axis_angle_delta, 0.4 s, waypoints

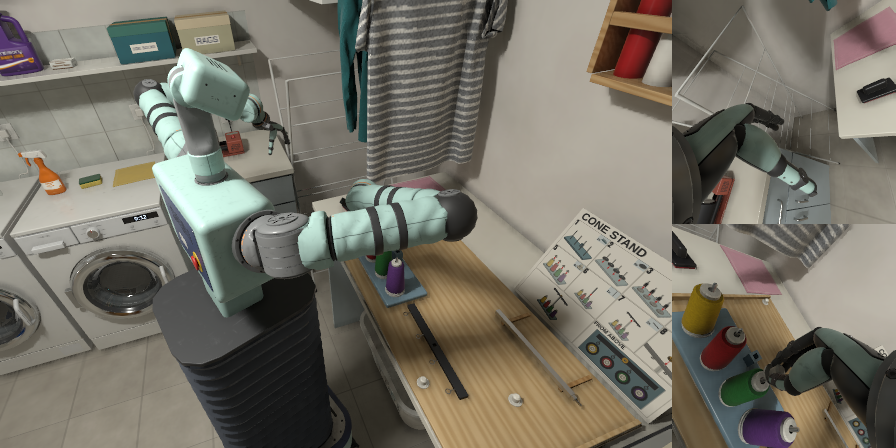R 415 -99 188, 0 0 -100, 100 2 0, 8, tips 13 27 104, 20 47 105, 5 49 105. L 382 443 289, 0 0 -100, -94 -34 0, 81, tips 13 10 103, 18 -89 104, 3 -90 105. Base. Camera -172 -702 861, 45 66 -60, 80 -60 -6

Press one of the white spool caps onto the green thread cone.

right position: -0.2 -0.1 -0.2; rotation: 0.98 0.18 0.08 0.2; gripper: 0.0; thumb: 0.1 0.6 -0.2; index: -0.1 -0.4 -0.2; middle: 0.0 -0.3 -0.1
left position: 0.0 -0.1 0.0; thumb: 0.0 0.0 0.0
base: 0.0 0.0 0.0
